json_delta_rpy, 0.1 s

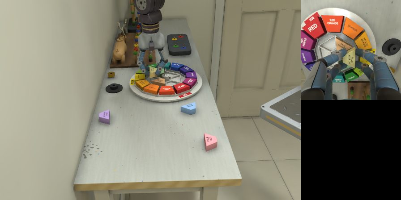R 823 154 68, 0 0 -100, 52 85 0, 18, tips 19 -17 146, 18 17 146, -18 16 146, -18 -17 146. Base. Camera 14 685 550, 71 -45 -54, -56 -83 -5

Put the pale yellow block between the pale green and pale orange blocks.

{"arm": {"position": {"x": 2.7, "y": -3.4, "z": -3.3}, "grip": 0.03}}
